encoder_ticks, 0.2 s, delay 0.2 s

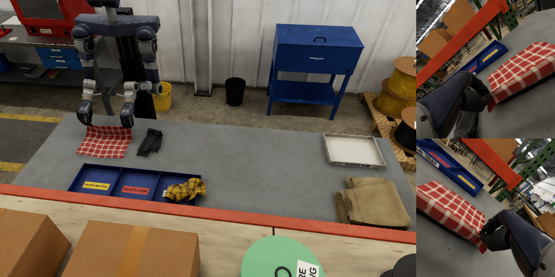R joints 24 15 -52 110 -13 -74 30, 507 -96 85, 24 -1 -97, 97 -1 24, 0, tips 16 46 122, 22 54 126, 4 53 124, -13 48 122, -27 50 109. L joints 1 9 -13 112 -8 -71 12, 508 141 88, 24 0 -97, -97 1 -24, 0, tips 21 -45 122, 20 -57 126, 5 -52 123, -13 -49 122, -27 -51 109. Torso joints 592. Base. Camera 1684 790 1183, -71 -9 -70, -11 99 -2
2325,2219,1458,3297,1897,1202,2391,0,16,46,122,22,54,126,4,53,124,-13,48,122,-27,50,109,2057,2145,1901,3325,1955,1245,2181,0,21,-45,122,20,-57,126,5,-52,123,-13,-49,122,-27,-51,109,592,0,0,2048

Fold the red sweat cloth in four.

2369,2059,1452,3333,1824,1275,2329,0,21,78,101,19,31,114,5,43,119,-13,48,122,-27,50,109,2054,2033,1897,3361,1928,1299,2186,0,21,-78,101,20,-32,114,5,-44,119,-13,-49,122,-28,-52,109,592,0,0,2048
